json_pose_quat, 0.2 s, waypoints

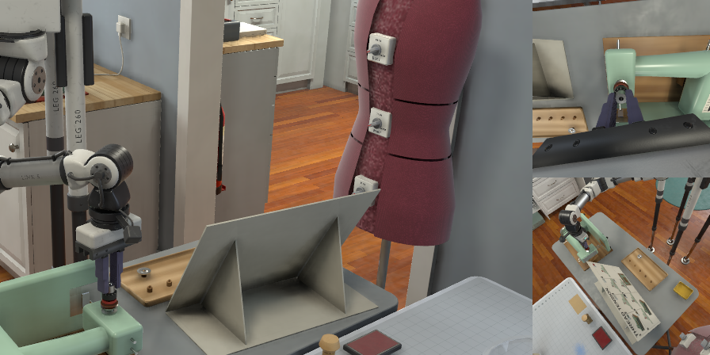R 779 70 169, -1 0 -100, 44 -90 0, 17. Base. Camera 2052 -251 901, -84 41 -37, 41 91 7
{"arm": {"position": [0.779, 0.070, 0.169], "rotation": [0.000, 0.974, 0.225, -0.003], "gripper": 0.017}, "base": [0.000, 0.000, 0.000]}

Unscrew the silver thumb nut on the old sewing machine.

{"arm": {"gripper": 0.028}}
